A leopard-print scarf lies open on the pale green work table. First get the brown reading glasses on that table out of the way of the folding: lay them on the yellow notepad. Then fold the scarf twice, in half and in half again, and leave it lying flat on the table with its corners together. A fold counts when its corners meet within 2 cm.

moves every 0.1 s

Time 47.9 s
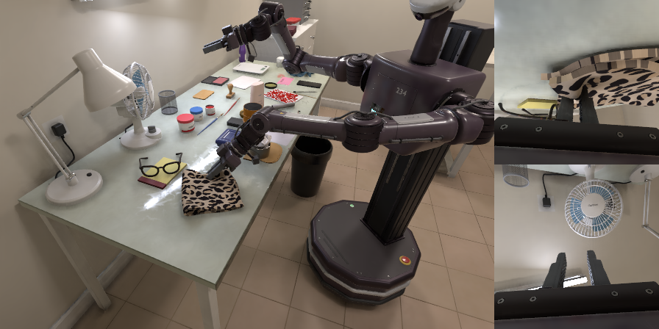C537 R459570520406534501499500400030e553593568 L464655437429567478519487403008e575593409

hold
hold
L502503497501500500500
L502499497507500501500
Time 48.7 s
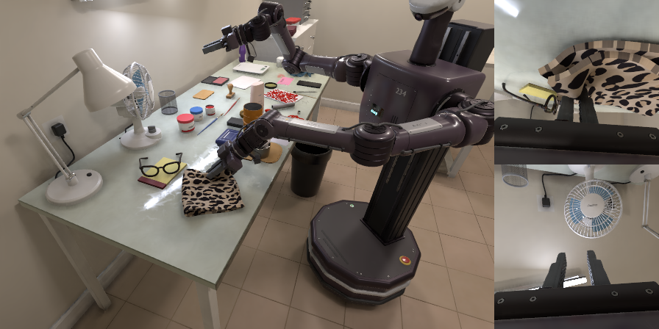C537 R458570519406534501499500400030e553593568 L465651435426567494519512403007e577593394

L502486497518500503500e508502475
L502485495518501503500
L502484493518501503500
L503485491518500503500
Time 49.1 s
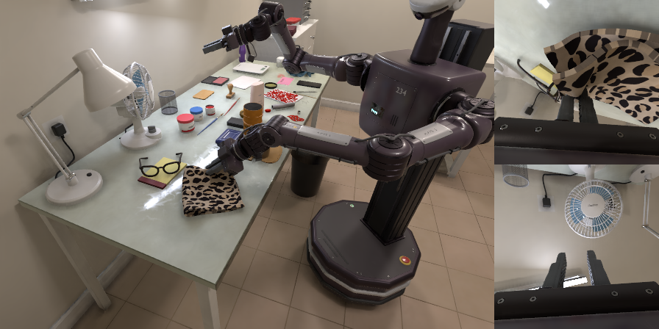C537 R458570520406534501499500400030e553593568 L465645433423563512517539409007e582595382

L504486489517500504500
L504487487518500504500
L504490484518500503500
L504494482518500503500e516514481
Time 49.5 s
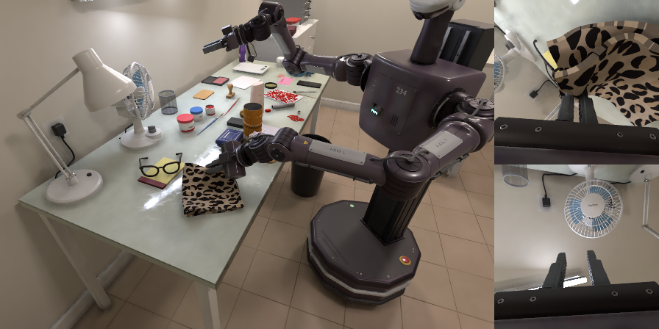C537 R458570520406534501499500400030e553593568 L466640428420554528515562423007e588600372

L505497480517500504500e516513482
L506501477512501503500
L507504476508501502500
L508509477505500501500
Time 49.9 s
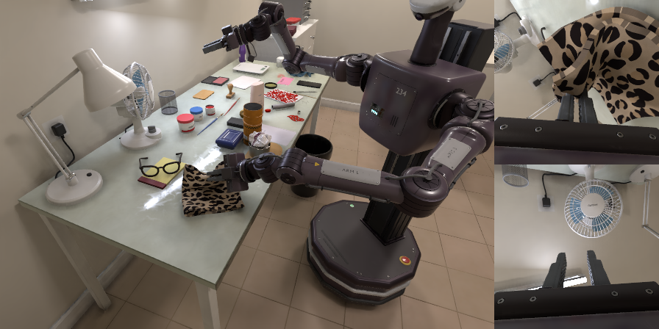C537 R458570520406534501499500400030e553593568 L468640418419544538512576436007e596605364

L507511478
L506512480498501499500
L505513483495501498500
L504513486494501498500
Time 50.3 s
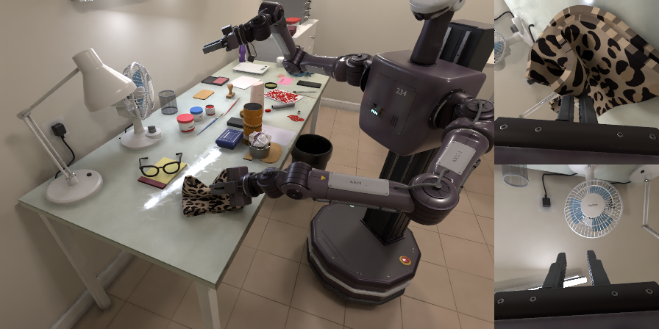C537 R458570520406534501499500400030e553593568 L471646409420546537512575435007e599607361

L503512488494502497500
L502507492
hold
hold
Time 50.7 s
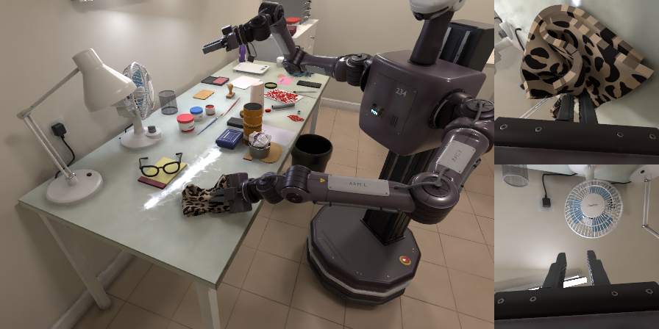C537 R458570520406534501499500400030e553593568 L471649406422550536513571430007e599606361

hold
L503500497499500500500
L505501494
L506501493499500500500
L506500494499500500500
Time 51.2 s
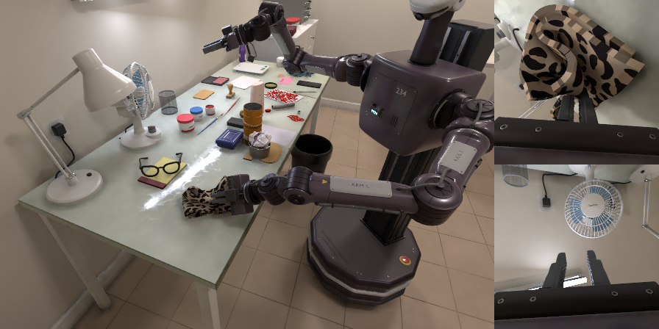C537 R458570520406534501499500400030e553593568 L472650404422551536513570430007e600606360

L504500496
hold
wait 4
L501499499
hold
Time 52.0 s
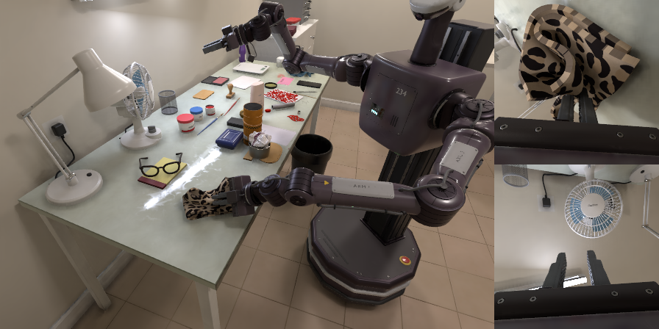C537 R458570520406534501499500400030e553593568 L473650403422551535513569429007e601606359

L501499499
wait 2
L502491498502499501500e500496498
L503484497504498501500
L506485494504495501500
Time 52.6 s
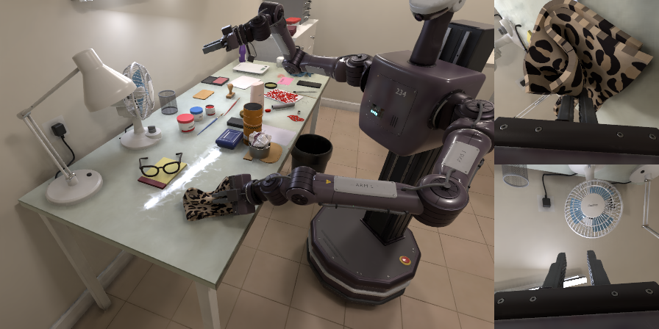C537 R458570520406534501499500400030e553594568 L473647403421549536514572431007e602605358

L508492492503494501500
L507499493501495500500
L504504496498497499500
L502508500496499499500
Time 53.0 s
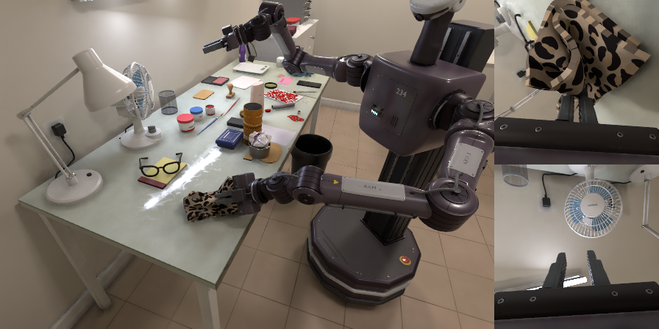C537 R458570520406534501499500400030e553593568 L476646400418549530519572433007e605606356

L501509502496500499500
L501506501497500499500
hold
hold
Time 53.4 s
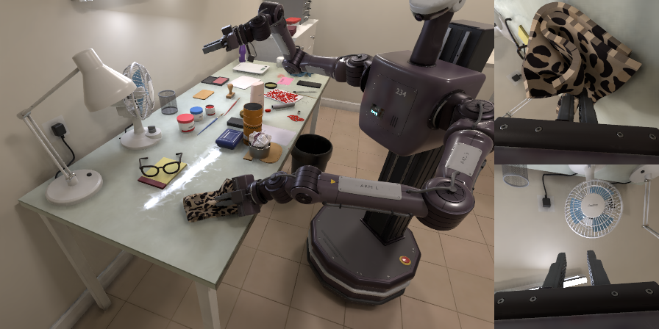C537 R458570520406534501499500400030e553593568 L476649401419552528520569430007e604606356

L501499500500500501519
hold
hold
hold
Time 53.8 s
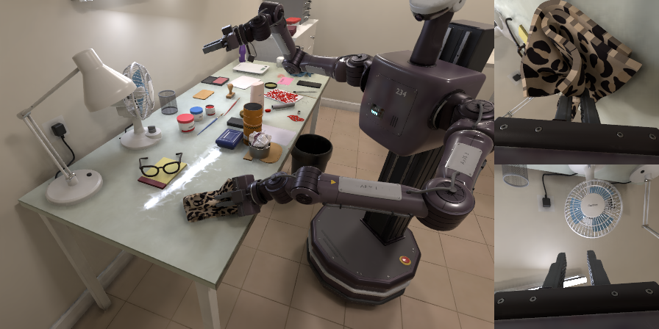C537 R458570520406534501499500400030e553593568 L476649401419551528519569430011e604606356

hold
hold
hold
hold
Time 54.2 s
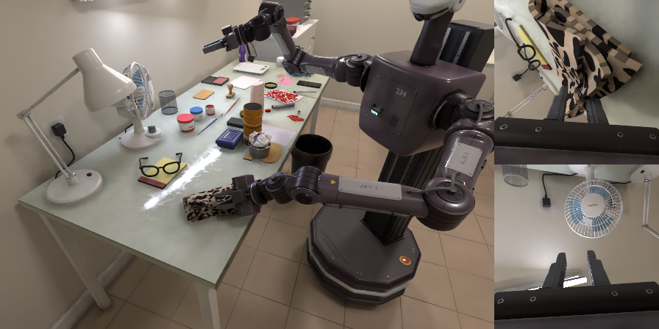C537 R458570520406534501499500400030e553593568 L476649401419551528519569430026e604606356

hold
hold
hold
L501499503504500501503
L500500506508500502507
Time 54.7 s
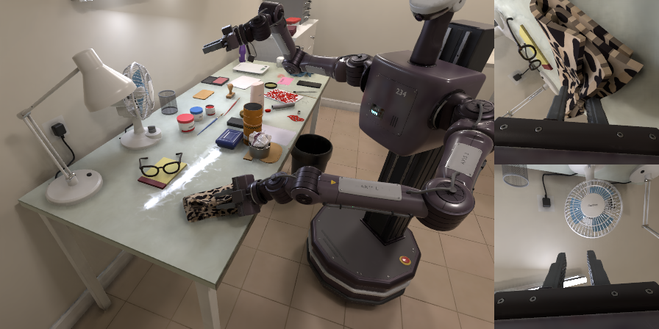C537 R458570520406534501499500400030e553593568 L475649401418550529519571432026e604607356

L499500506509500502500
L499499506508500502500
L500499504505500502500
hold
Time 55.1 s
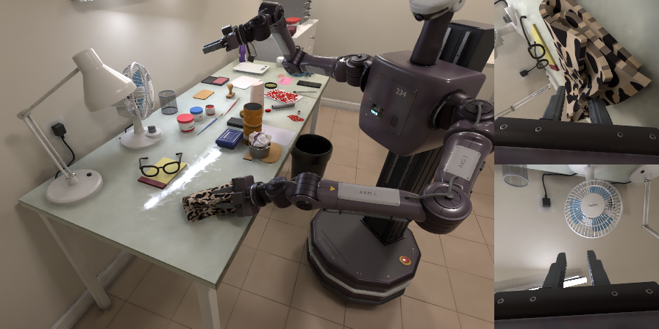C537 R458570520406534501499500400030e553594568 L475649404417544534517578440033e605610357

hold
L501500499500500500468
hold
hold
hold
